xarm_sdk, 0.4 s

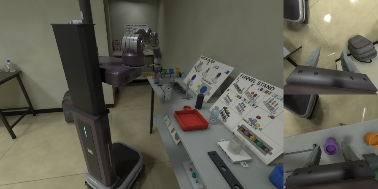R 587 -89 48, -1 -1 -100, 76 65 -1, 66. L 262 634 72, 0 0 -100, 0 100 0, 66. Base. Camera -566 -626 533, 76 47 -46, 53 -85 0
right.set_servo_cartesian([586.6, -88.5, 47.6, -179.5, 0.0, 130.2])
right.set_gripper_position(596)
left.set_servo_cartesian([261.6, 634.2, 72.1, -179.9, -0.1, 179.7])
left.set_gripper_position(599)
base.move(0.0, 0.0, 0.0)

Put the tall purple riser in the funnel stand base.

right.set_servo_cartesian([586.9, -88.5, 47.5, -179.9, 0.4, 130.3])
right.set_gripper_position(452)
left.set_servo_cartesian([261.5, 634.2, 72.1, -179.9, -0.1, 179.7])
